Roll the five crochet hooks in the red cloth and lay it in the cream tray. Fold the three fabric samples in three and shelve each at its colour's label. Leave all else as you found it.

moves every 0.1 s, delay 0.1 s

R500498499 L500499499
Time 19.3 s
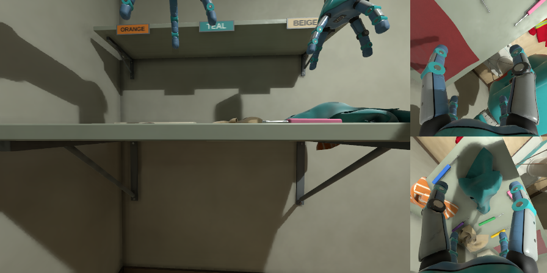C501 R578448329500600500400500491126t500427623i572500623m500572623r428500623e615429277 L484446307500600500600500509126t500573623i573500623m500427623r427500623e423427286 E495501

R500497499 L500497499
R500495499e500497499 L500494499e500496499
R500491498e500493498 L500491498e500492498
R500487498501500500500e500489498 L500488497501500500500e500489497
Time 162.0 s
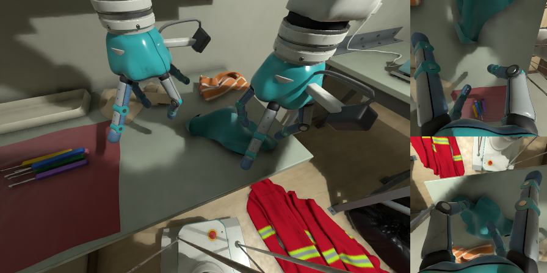C551 R525544293500600500414500551046t500470623i592500612m500530623r405500610e597490299 L476540302499600499586500449046t500530623i594500610m500471623r406500610e423438289 E492552

B504483562
R500499500 B504485569
B503487572
B503489573
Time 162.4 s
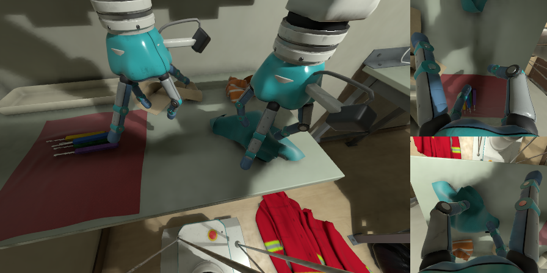C551 R525544293500600500414500551046t500470623i592500612m500530623r405500610e597490300 L476540302499600499586500449046t500530623i594500610m500471623r406500610e423438289 E492552

B503491567
L500498500 B503493560
B502495553
B501497542
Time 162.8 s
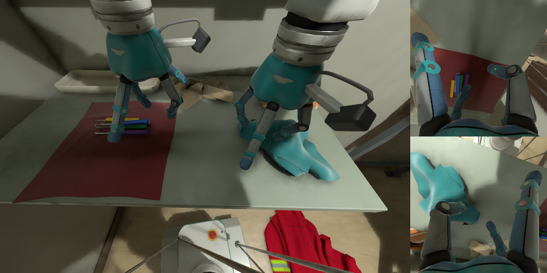C551 R525544293500600500414500551046t500470623i592500612m500530623r405500610e597490299 L476540302499600499586500449046t500530623i594500610m500471623r406500610e423438289 E492552

B501499528
B501501514
L501499499
R501498498 L501498498
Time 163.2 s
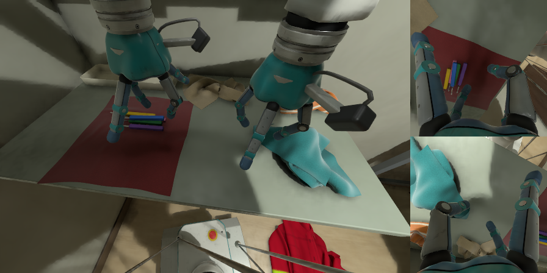C552 R525544293500600500414500551046t500470623i592500612m500530623r405500610e597490299 L476540302500600499586500449046t500530623i594500610m500471623r406500610e423438289 E492552

L501498498500501500500
hold
hold
hold
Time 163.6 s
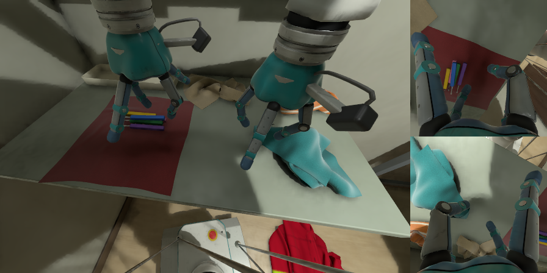C551 R525544293500600500414500551046t500470623i592500612m500530623r405500610e598490299 L476540302500600499586500449046t500530623i594500610m500471623r406500610e423438289 E492552

hold
B500500500 E503500
E516500
E531500
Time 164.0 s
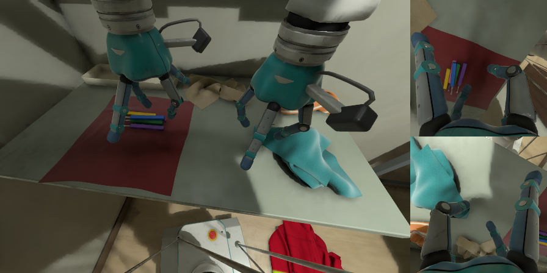C551 R526544293500600500414500551046t500470623i592500612m500530623r405500610e598490299 L476540302499600499586500449046t500530623i594500610m500471623r406500610e424438289 E492552

E535500
hold
hold
hold
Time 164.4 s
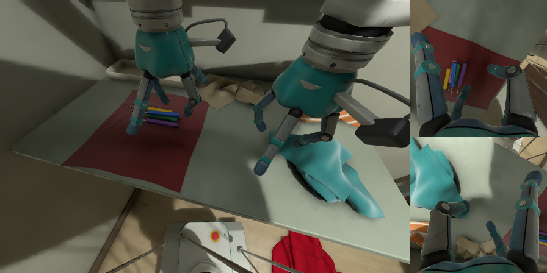C551 R533544289500600500421500561046t500470623i592500612m500530623r405500610e605490286 L485540304499600499579500438046t500530623i594500610m500471623r406500610e431438298 E499552

hold
hold
hold
hold
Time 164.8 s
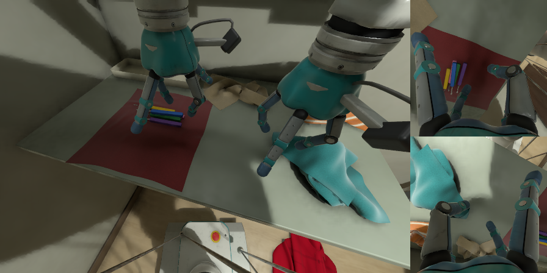C551 R534544289500600500422500562046t500470623i592500612m500530623r405500610e606490285 L486540304499600499578500437046t500530623i594500610m500471623r406500610e432438299 E500552

R495499503500497500500t500501500 L491499502500498500500t500499500i502500498m500502500r498500498
R488499507500493500500t500500501 L481499505500496500500t500495499i501500499m500508498r499500499
R480499512500490500500t500505499i504500497m500493498r499500499 L471500510500494500500t500497499m500505499r498500498
R475498516500487500500t500502500i504500496m500498500 L465500515500492500500t500491497i499500500m500513495r501500500
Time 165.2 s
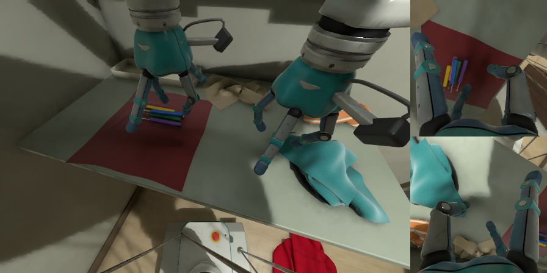C551 R531544290500600500419500558046t500470623i592500612m500530623r405500610e604490286 L482540305499600499580500440043t500528623i594500610m500472623r406500611e429438299 E500552

R473498519500486500500t500507498i503500497m500491498 L464501519500491500500t500499500i502500498m500501500r497500498
R473499521500486500500t500499500i502500498m500502501 L465502521500492500500t500503502m500496502
R473499524501487500500t500500501m500501501r498500498 L465503523500493500500t500504502i502500498r494500495
R473499526501487500500t500498501 L465504525500493500500i502500498r497500497
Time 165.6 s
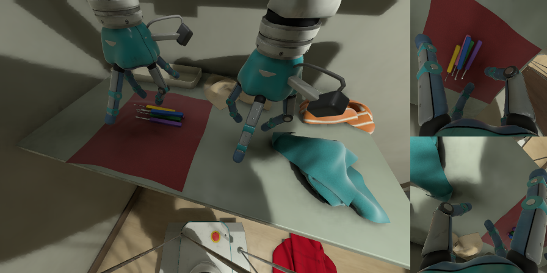C551 R520544298500600499409501541035t500475622i595500609m500524622r406500610e592489292 L467541313500600499586500450033t500524622i592500612m500478621r407500612e416439298 E500552

R473501528501488500500 L467505527501493500500i502500498r497500498e482507497
R473502529501489500500r497500497 L471506529502494500500i502500498
R474504531503490500500 L477507531503496500500
R474507532504491499500 L481508532504497499500
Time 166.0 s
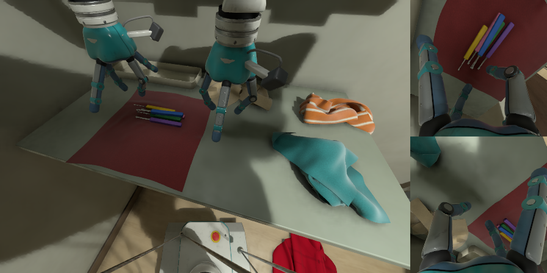C551 R508545311501600500403501524040t500473623i596500609m500527623r406500610e579487296 L453544325500600500591500459040t500527623i591500613m500473623r403500608e407442296 E500552

R477510532505492499500 L485511534505497498500
R480512532505493499500 L488515535505497498500i504500497
R487515534503496499500 L493519535
R493517534501498500500 L497520534
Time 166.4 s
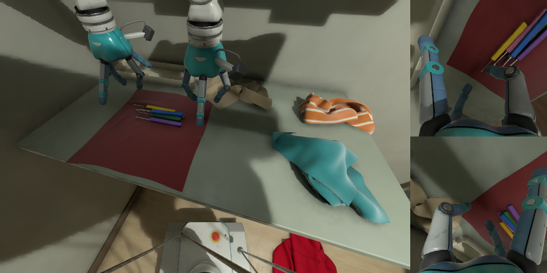C551 R498550325502600506401501511040t500473623i596500609m500527623r406500610e564486297 L446550341502600506593500463040t500527623i590500614m500473623r405500610e405450297 E500552

R499516528500499501500 L499516527500500501500i503500497
R502512519499500501500 L501511518499500501500i503500497
R502506508 L501505508i503500497
R500501501 Li502500498
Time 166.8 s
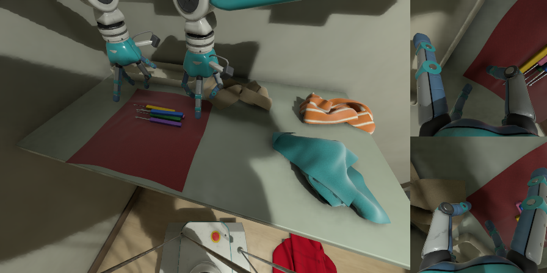C552 R496557338501600505400501509040t500473623i596500609m500527623r406500610e554487295 L445557353502600505593500463040t500527623i593500612m500473623r405500610e412463299 E500552

R500499500500500500500
L500498499
R500498499 Li502500498
Li504500496
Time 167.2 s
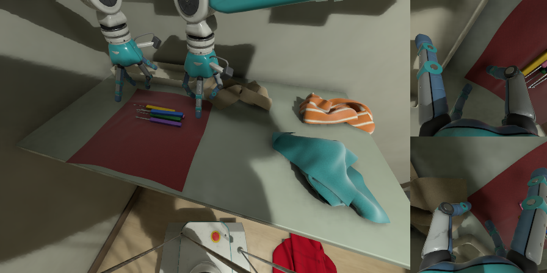C551 R497558338501600505400501509040t500473623i596500609m500527623r406500610e553487295 L445558353502600505593501463040t500527623i592500612m500473623r405500610e412464299 E500552

R498501500499500500500 L501501500498500501500
R496504501497500501500 L502504500496500501500
R495506501496500501500 L503506500496500501500
R496506501497500501500 L503505500
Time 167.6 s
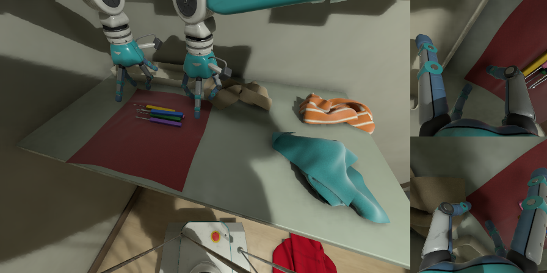C551 R496559339501600503400500509040t500473623i596500609m500527623r406500610e551488294 L445559353501600502593500463040t500527623i592500612m500473623r405500610e414466299 E500552

R498506499 L502506499499500500500
R500506498 L500507499
R500506499 L500507499
R500505500 L500506499
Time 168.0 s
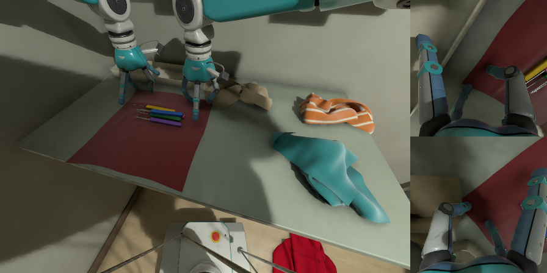C551 R495562339500600500400500509040t500473623i596500609m500527623r406500610e547489292 L446563353500600500593500464040t500527623i592500612m500473623r405500610e417470299 E500552

hold
hold
R500501500
hold
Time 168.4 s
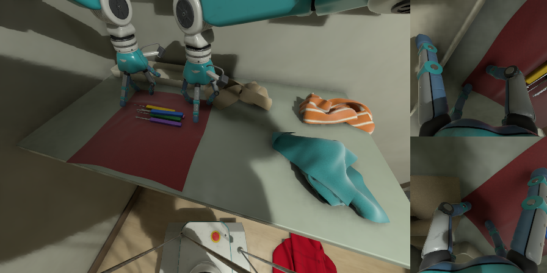C551 R494564339500600500400500509040t500473623i596500609m500527623r406500610e546490292 L446564354500600500593500463040t500527623i592500612m500474623r405500610e418471299 E500552

hold
Rr498500498 L501501498t500498501m500502501
R499501499t500509497i499500501m500487496r499500499 Lt500491497i503500497m500514495r500500499
R498501500t500519491i495500504m500473486r501500501 L501501498t500480490i501500499m500529485r502500502
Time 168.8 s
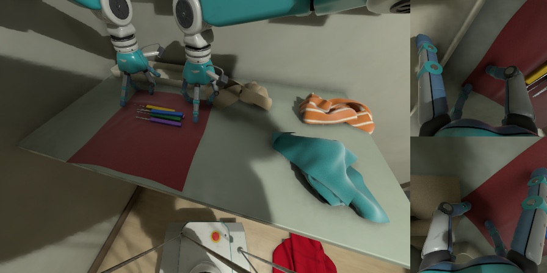C551 R494564339500600500400500509040t500473623i596500609m500526623r406500610e546489292 L446564354500600500593500463038t500525623i592500612m500474623r405500610e418471299 E500552

R498500500t500528484m500462475r504500503 L501501498t500471483i498500501m500539473r505500504
R497499500t500523486i495500504m500469477r506500504 L502499498i496500503m500529479r506500504
R498498499t500512494i495500504m500485491r506500505 Lt500489495i495500504m500513493r507500505
R498498499t500488509i505500496m500517512r494500495 L502498498t500514509i508500493m500483512r494500495
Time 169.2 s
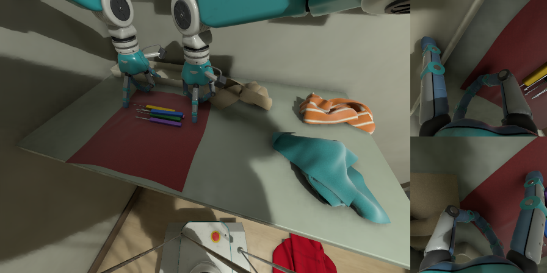C552 R493564339500600500400500509000t500493614i591500613m500501611r411500614e544489291 L447564353500600500593500463000t500506614i587500616m500498611r411500614e418471299 E500552

R498498499t500491507i505500496m500511510r493500495 L502498498t500506505i508500494m500495507r495500496
R497498499t500502501i501500499m500498502r498500498 L502498498t500494498i505500496m500507498r500500499
R498499500t500500503i503500497m500506505r497500497 L502498499t500501503i506500495m500494505r496500496
R499499500t500501502i502500498r497500498 L502498499t500502503
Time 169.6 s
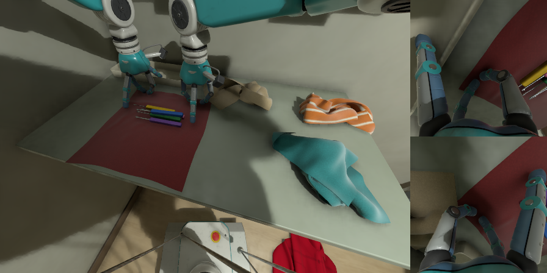C551 R492564339500600500400500509005t500489620i593500611m500507619r407500612e542489291 L448564353500600500593500463000t500509618i592500612m500496617r409500613e418471299 E500552

R498498499t500498503m500506505 L502498499t500503504m500491506r496500497
Rm500502502r497500497 L502499498t500502502i502500498r498500499
R498500499t500503499m500496498 L502499498t500499501m500501501r499500499
R498500499t500513493i497500503m500482489r503500503 L502500498t500492496i499500500m500513493r501500501
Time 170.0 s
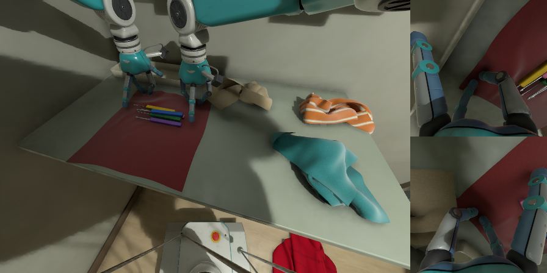C551 R492564339500600500400500509008t500489622i596500609m500511622r405500609e541489290 L449564352500600500593500463008t500510622i595500609m500489622r404500609e418471299 E500552

R498500499t500521486i495500504m500472478r505500504 Lt500482488i498500502m500526481r504500503
Rt500520486m500474478 Lt500478484i496500504m500531474r505500504
Rt500516488i495500504m500478482r505500504 Lt500484488i495500504m500522482r505500504
Rt500497502i504500497m500503503r495500496 Lt500505504i504500496m500493506r494500495
